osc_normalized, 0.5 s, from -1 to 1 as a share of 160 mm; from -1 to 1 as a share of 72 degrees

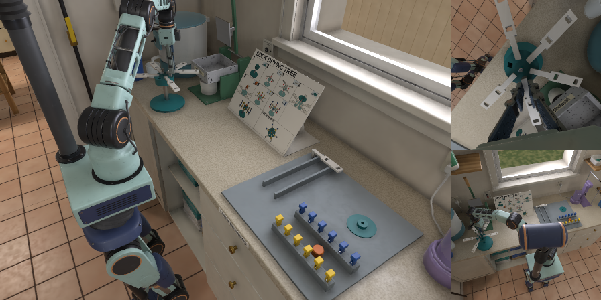R 423 503 189, 0 0 -100, 53 85 0, 13. Base. Camera -46 -767 793, 39 67 -63, 86 -51 0

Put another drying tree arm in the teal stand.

[-0.005, -0.006, -0.084, -0.003, 0.002, 0.000, 1.00, 0.000, 0.000, 0.000]
